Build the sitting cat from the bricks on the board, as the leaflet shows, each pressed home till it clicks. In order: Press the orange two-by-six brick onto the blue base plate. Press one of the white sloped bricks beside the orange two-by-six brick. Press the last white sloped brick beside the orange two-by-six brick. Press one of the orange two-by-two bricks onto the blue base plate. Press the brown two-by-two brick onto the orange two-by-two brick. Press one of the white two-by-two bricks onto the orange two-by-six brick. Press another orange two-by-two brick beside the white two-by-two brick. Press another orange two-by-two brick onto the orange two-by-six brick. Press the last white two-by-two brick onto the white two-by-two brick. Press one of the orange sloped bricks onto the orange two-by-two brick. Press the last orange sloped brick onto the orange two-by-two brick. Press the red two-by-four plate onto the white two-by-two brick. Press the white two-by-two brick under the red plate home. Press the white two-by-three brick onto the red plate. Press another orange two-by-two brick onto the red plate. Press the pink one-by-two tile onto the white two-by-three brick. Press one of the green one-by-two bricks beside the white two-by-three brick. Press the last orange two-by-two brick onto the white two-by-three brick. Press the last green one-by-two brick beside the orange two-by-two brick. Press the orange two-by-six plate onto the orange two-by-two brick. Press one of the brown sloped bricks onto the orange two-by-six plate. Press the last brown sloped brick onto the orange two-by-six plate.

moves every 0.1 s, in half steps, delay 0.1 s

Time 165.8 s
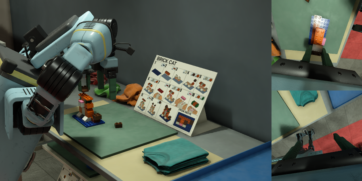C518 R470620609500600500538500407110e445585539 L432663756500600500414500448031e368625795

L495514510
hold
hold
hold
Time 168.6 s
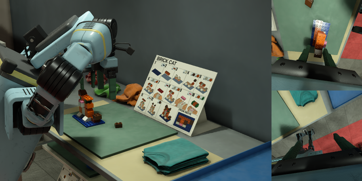C518 R470620609500600499538499407110e445585539 L441660749500600501412500452044e376621794

L585518438500518500500
L585528438500518500500
L583540442500518498500
L578554446500518498500
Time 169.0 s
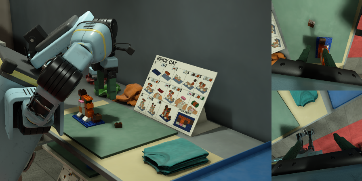C518 R471620609500600499538499407110e445585539 L462666734499600501406500466044e404620784

L566570453500516498500
L555580460498516498500e555530468
L536578475498512500500
L517566489500508500500
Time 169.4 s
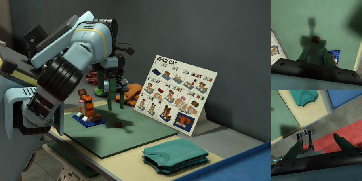C518 R471620609500600499538499407110e445585539 L473680726500600500403500476044e414625778

L504550496500506498500
L500534500
L498518500
hold
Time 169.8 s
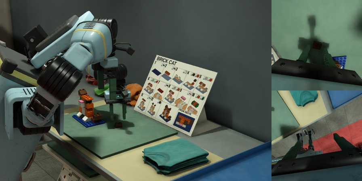C518 R470620609500600500538500407110e445585539 L474689725500600501402500479044e417630776

hold
hold
L502516500
L502532500
L500534500
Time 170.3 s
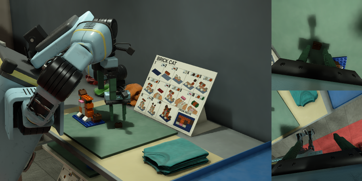C518 R470620609500600500538500407110e445585539 L474691725500600501402500479044e417631777

L500526500
L500516500
L500508500
hold
